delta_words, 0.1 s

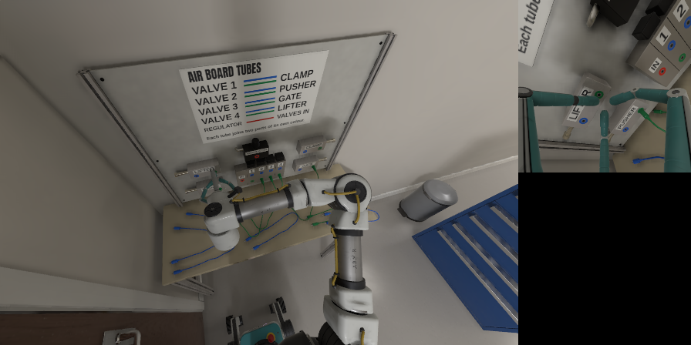R -178 622 446, -27 31 91, 8 95 -30, 20, tips 0 -16 167, 14 8 167, -14 8 167. Base. Head -16 53. Camera 866, 0 80 59, 100 0 0

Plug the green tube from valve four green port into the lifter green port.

R near 1 open 1t500500500i500500500m500501501 B500500500 E500500
